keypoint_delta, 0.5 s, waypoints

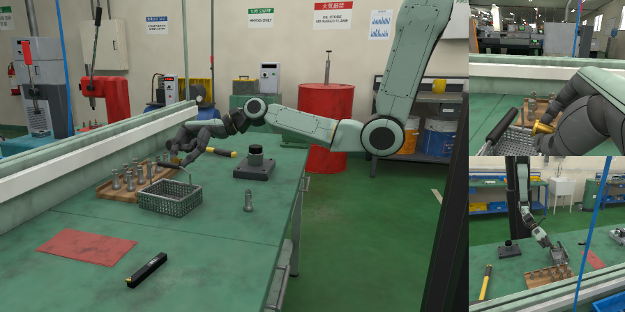R -159 297 916, -51 76 -40, -82 -28 50, 6, tips 19 38 148, 21 73 150, 8 54 75, -13 52 68. Camera 1235, 0 30 95, 100 0 0

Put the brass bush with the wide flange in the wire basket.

R472546456498500502508504496t501509498i501491497m500500500r500499500
